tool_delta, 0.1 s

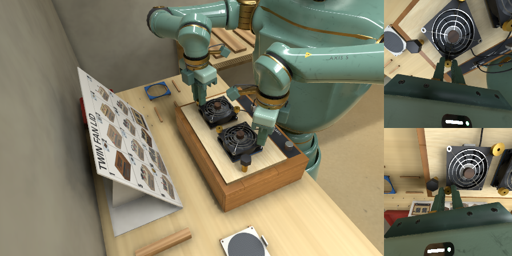R -9 492 608, 1 100 1, 61 0 -79, 17. L 149 495 442, -1 100 0, 42 0 91, 17. Base. Camera 660, -5 71 70, 100 6 0

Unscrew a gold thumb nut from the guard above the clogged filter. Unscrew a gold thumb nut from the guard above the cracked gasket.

R498498499500499444483 L498501499500499444483 B500500500
